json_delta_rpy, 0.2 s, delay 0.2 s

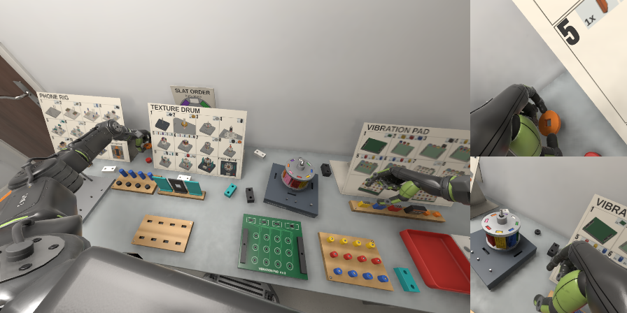R 437 -342 173, -11 36 -93, 96 28 0, 28, tips 15 17 124, 15 77 125, 6 43 74, -10 40 66, -21 39 59. L 545 602 32, 0 0 -100, -100 -8 0, 22, tips 17 -21 106, 17 -71 108, 6 -45 64, -10 -42 57, -22 -41 52. Base. Camera 99 20 610, 64 16 -75, 25 -97 0

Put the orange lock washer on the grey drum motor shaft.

{"left": {"position": {"x": -8.2, "y": -0.6, "z": 13.4}, "rotation": {"roll": 0.1, "pitch": 0.1, "yaw": -0.5}, "grip": 0.07}}
